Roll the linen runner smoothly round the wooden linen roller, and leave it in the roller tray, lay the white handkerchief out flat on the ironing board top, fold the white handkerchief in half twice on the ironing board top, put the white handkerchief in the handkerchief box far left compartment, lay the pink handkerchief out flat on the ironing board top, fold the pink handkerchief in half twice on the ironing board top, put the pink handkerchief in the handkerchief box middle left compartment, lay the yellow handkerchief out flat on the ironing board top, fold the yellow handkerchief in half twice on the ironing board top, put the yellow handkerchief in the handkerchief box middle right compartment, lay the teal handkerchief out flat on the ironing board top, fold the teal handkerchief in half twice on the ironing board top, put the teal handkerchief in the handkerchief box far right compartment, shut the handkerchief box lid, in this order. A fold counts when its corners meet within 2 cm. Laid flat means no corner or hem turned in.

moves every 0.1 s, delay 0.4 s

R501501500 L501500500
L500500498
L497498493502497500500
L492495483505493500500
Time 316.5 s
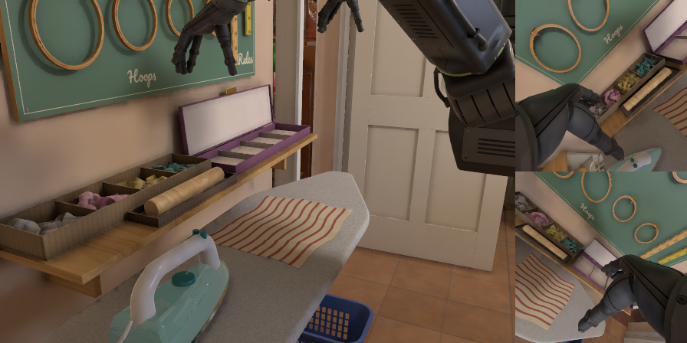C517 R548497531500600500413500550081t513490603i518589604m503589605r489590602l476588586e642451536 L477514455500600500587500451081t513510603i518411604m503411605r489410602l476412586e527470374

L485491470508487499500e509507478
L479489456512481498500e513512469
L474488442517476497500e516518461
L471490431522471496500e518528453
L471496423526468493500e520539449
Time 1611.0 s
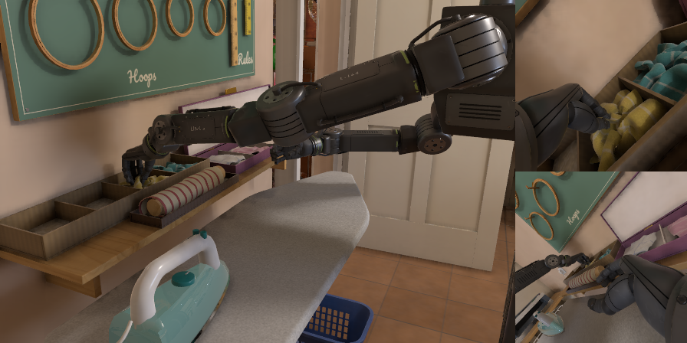C517 R515579549464508407407500536030t513518604i517560605m504561605r490561602l477563591e625570568 L425585512479597514580525446000t510468605i518460605m507457606r489461602l477460592e512534451

hold
hold
hold
hold
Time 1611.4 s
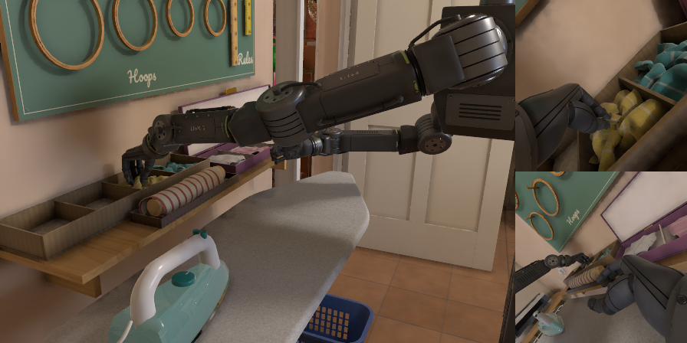C517 R515579549464508407407500536030t513518604i517560605m504561605r490561602l477563591e625570568 L425585512479597514580525446000t510468605i518460605m507457606r489461602l477460592e512534451

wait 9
Lt506468484m497510495
L502498500t506470486i498515493
L502496499501500501500t505472487i498514493m497509495
L502494499i498513494
L502494499t506473488
L502493499501500501500
L501492499
L501491499t505474489i497512494
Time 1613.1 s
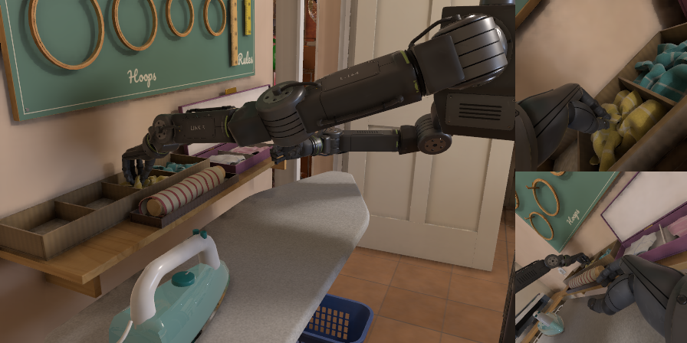C517 R515579549464508407407500536030t513518604i517560605m504561605r490561602l477563591e625570568 L425585512479597514580526446000t510468605i518461605m505457607r489461603l477460592e512534451

L501492499501500501500
L501492499
L501493499
L501493499501500501500t505475489
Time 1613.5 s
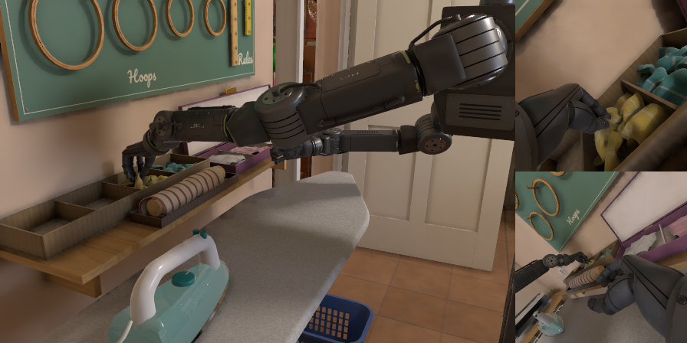C517 R515579549464508407407500536030t513518604i517560605m504561605r490561602l477563591e625570568 L425582512478596515580527446000t510468605i519460605m502458606r489461602l477460592e512534448

L501493499
L501492499
L502491499500500501500
L503491499
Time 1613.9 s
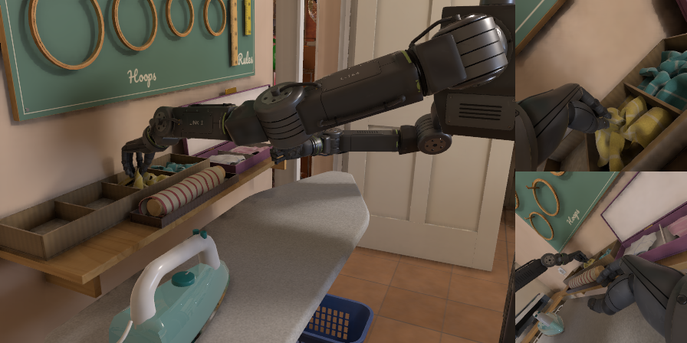C517 R515579549464508407407500536030t513518604i517560605m504561605r490561602l477563591e625570568 L425580512477596516580528447000t510467605i520460605m502458606r489461602l477460592e511534446

L503491499501500502500
L503492499
L502492499
L502492499
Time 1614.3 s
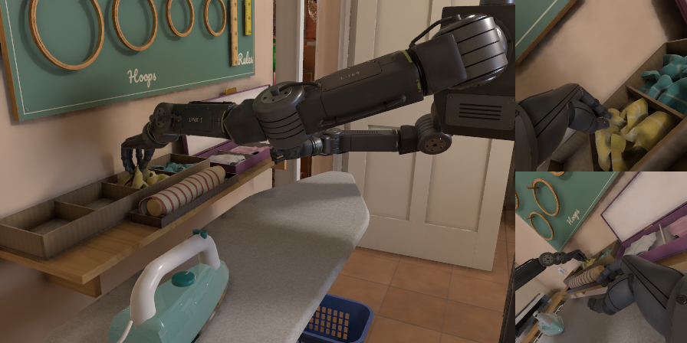C517 R515579549464508407407500536030t513518604i517560605m504561605r490561602l477563591e625570568 L425578512476596516580529447000t510467605i520460605m502458606r489461602l477460592e511533445

L502492500501500501500
hold
L501497500
hold
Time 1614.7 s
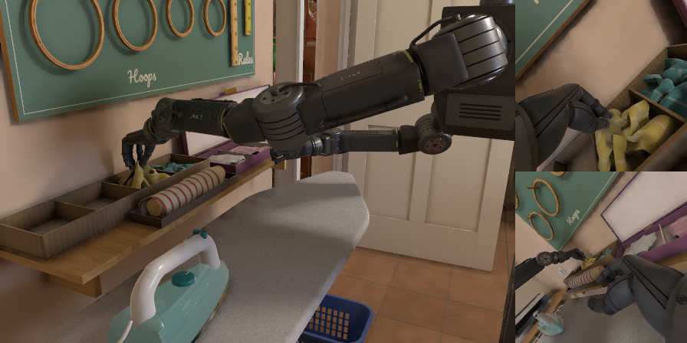C517 R515579549464508407407500536030t513518604i517560605m504561605r490561602l477563591e625570568 L425575512475595517579530447000t510467605i520460605m502458606r489461602l477460592e511533442

hold
hold
hold
hold
